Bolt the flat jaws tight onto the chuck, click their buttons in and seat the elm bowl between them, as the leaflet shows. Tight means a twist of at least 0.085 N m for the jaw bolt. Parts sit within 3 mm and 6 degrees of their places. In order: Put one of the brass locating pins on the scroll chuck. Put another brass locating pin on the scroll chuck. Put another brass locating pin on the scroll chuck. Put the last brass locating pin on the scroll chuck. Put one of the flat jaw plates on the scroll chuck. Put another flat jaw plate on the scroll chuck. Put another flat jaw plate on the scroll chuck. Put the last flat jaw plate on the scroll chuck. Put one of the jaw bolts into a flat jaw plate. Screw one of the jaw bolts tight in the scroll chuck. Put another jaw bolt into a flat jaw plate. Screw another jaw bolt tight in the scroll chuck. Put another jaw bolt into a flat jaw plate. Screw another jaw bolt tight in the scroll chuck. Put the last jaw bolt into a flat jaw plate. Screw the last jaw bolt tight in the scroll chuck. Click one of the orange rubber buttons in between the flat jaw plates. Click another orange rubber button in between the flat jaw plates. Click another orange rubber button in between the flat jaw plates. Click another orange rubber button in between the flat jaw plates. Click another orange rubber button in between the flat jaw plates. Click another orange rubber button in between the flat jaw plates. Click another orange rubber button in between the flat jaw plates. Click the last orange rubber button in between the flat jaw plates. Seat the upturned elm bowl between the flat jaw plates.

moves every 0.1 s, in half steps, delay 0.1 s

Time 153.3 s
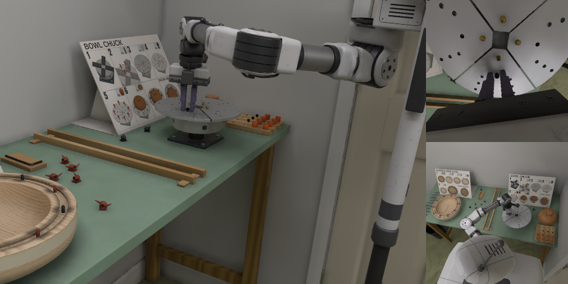C519 R489593581500600501600500501014e524535498

hold
R500502500500498500500
hold
hold
hold
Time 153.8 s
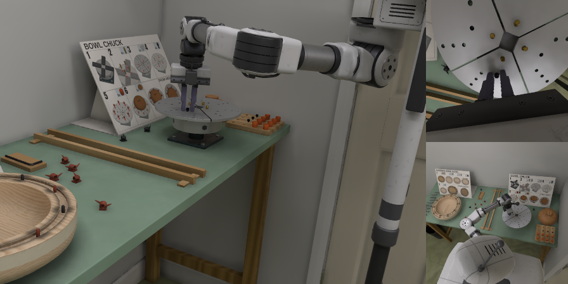C519 R489593581500600501600500508014e524535498

R500500500500502500485
hold
R500500500500500500500
hold
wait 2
R500500500500526500500
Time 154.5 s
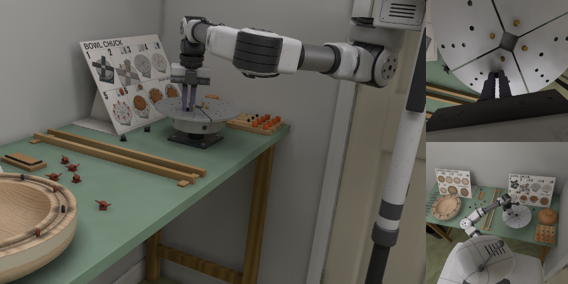C519 R489593581500600501600500508009e524535498

R500500500499574503500e501502497
R500500500499612503500
R500500500498624505500e497506504
R500500500498626505500
R502500499498626505500e500506500
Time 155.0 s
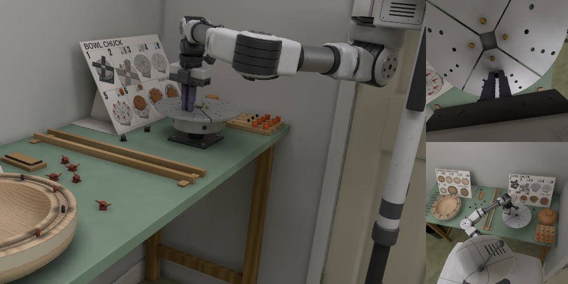C519 R489593581500600501577501436009e524537498

R502500499497626504500
R502500499497626504500e501506497
R502500499497628504500
R502500499497628504500e501504497
R502500499497626504500
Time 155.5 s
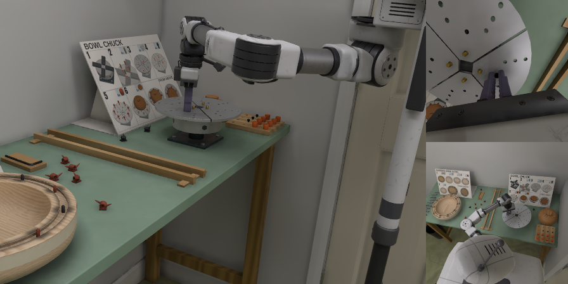C519 R489593581499600501476501403009e524539498

R502500499497626504500e500502500
R501500497497626504500
R501500497497626504500e500502500
R501500497497626504500
R501500497498626505500e500504500
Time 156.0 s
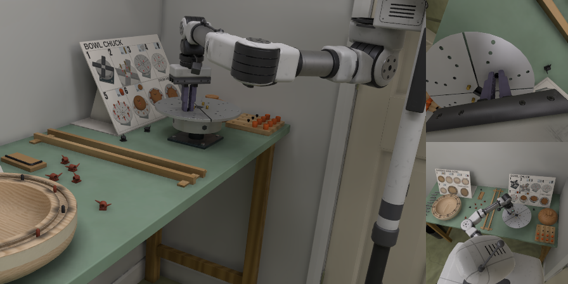C519 R489593582500600501402500479009e524540498

R501500497498626505500
R501500497498626505500e500502500
R501500497497626504500
R501500497497626504500e498502501
R499500498498626505500
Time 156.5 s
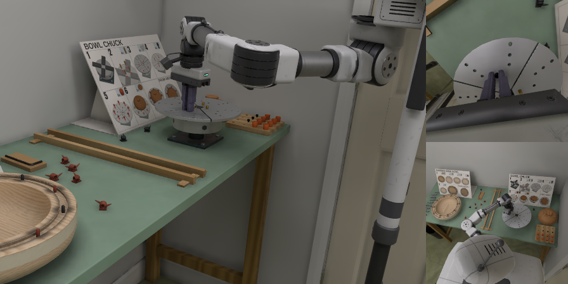C519 R489593582500600501438499579009e524542498

R499500498498626505500e501502497
R499500498500626504500
R499500498499626503500e501500497
R499500498498628505500
R499500498498628505500e499496498
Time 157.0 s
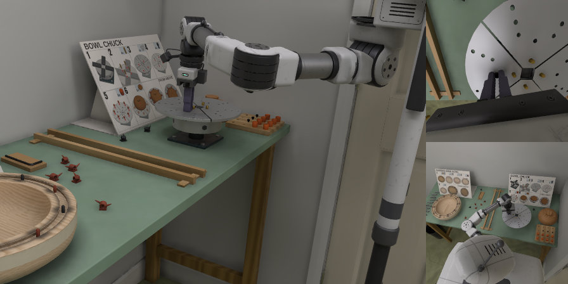C519 R489593581500600501544499590009e524543498

R499500498498600505500
R500500500498552501500
hold
hold
hold
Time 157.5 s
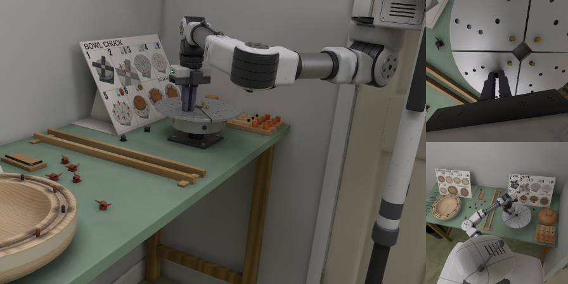C519 R489593581500600501585500552009e524543498

R500500500500500500514
R500500500500500500506
hold
hold
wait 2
R500500500502472499500
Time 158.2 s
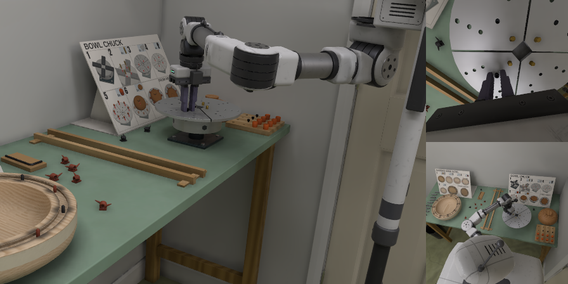C519 R489593581500600501585500552015e524543498

R500500500501426497500
R500500500501390497500e501496497
R500500500501376497500
R500498500503374496500e501492497
R500500500502374495500
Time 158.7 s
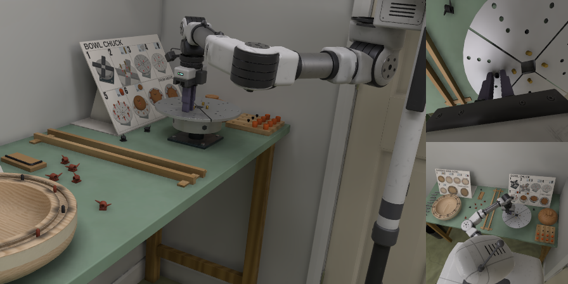C519 R489593581499600501525499597015e524542498

R499500498502372495500e497492499
R500502500502372495500
R500500500500374496500e500492500
R500500500500374496500
R500500500500374496500e500490500
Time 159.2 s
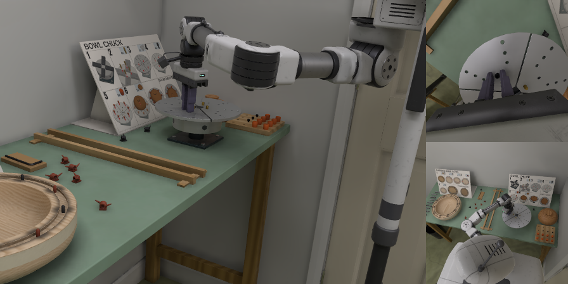C519 R489593581500600501424499564015e524541498

R500500500503374496500
R500500500503374496500e503494496
R500500500502374495500
R500498500502374495500e500494500
R500498500500374496500
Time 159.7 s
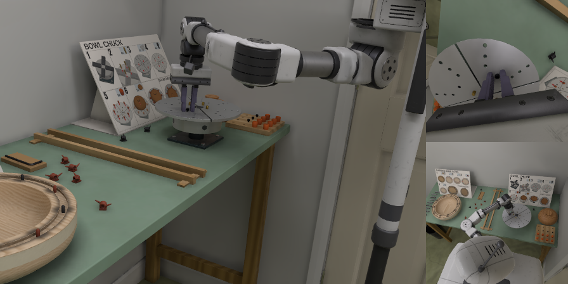C519 R489593581500600501409500460015e524540498

R500500500500372496500e500488500
R500502500502372495500
R500500500503374496500e503490496
R500500500503374496500
R500500500502374495500e499490503
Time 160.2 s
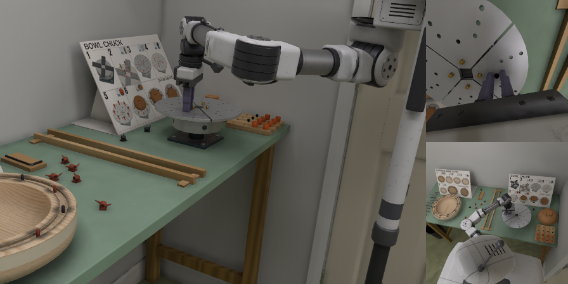C519 R489593581500600501496501400015e524538497

R500500500502374495500
R500500500502374495500e502486499
R500500500500374496500
R500500500500374496500
R501500502503374496500e499492503
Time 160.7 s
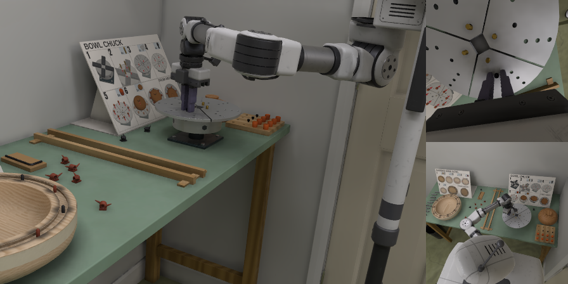C519 R489593581500600500588500453015e524536498

R500500500503400496500
R500498500502446499500
R500500500500484500500
hold
hold
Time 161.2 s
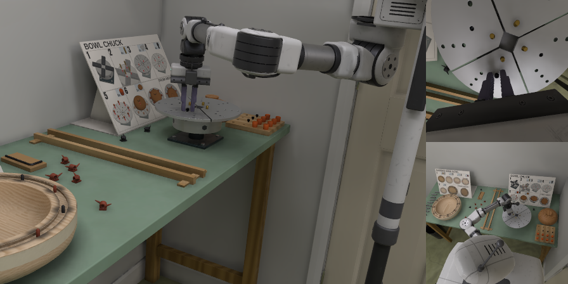C519 R489593581500600501600500508015e524535498

R500500500500500500485
hold
hold
hold
hold
hold
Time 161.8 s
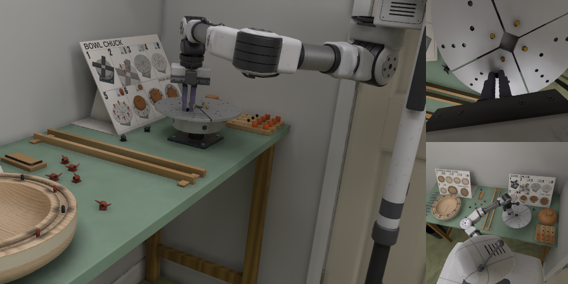C519 R489593581500600501600500508009e524535498

R500500500500528500500
R500500500499574503500e500504500
R500500500500610504500
R500500500498624505500e500504500
R500500500497626504500
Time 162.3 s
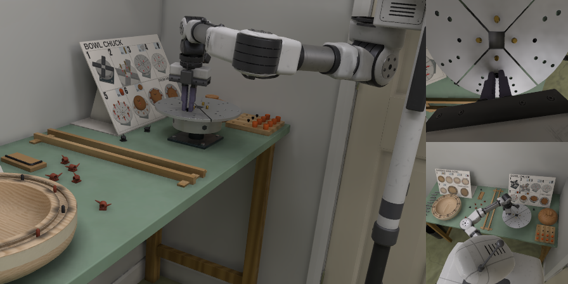C519 R489593581500600502589501455009e524536497

R502500499497628504500
R502500499498626505500e501510497
R502500499498626505500
R502500499497626504500e501504497
R502500499497628504500
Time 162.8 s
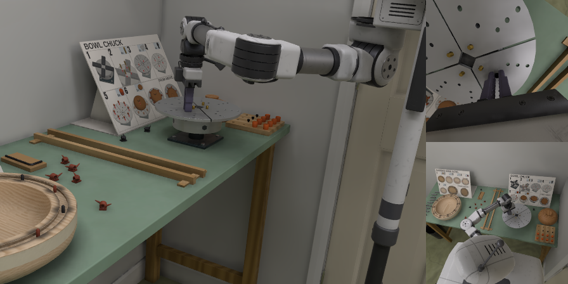C519 R489593581499600501498501400009e524539498

R502500499497626504500e501504497
R502500499497626504500
R501500497497626504500e500504500
R501500497497628504500
R501500497497626504500e500504500
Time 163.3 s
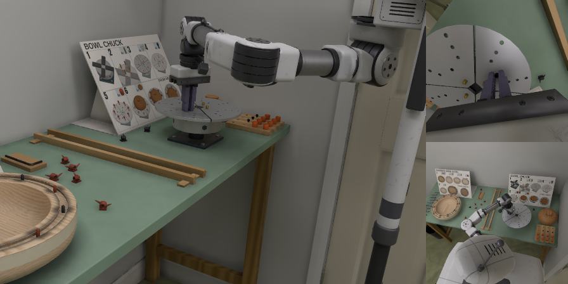C519 R489593581500600501409500458009e524541498

R501500497498626505500e499500503
R501500497498626505500
R501500497498626505500e499502503
R501498497497626504500
R501498497497626504500e500500500
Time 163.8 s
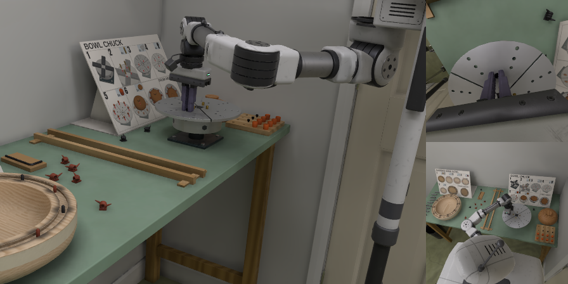C519 R489593581500600501422499563009e524542498

R501498497498626505500
R501498497498626505500e501502497
R501498497497628504500
R501498497497628504500e499498498
R501498497499626503500
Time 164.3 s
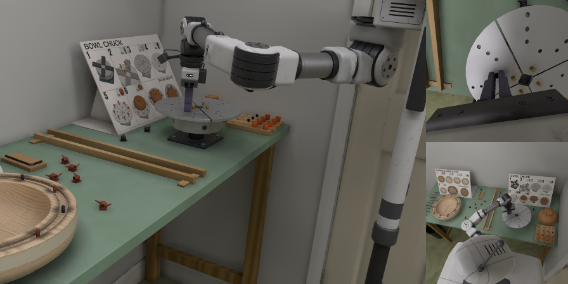C519 R489593581500600501523499597009e524543498

R501498497500626504500e501498497
R501498497497600504500
R501498497499552503500
hold
hold
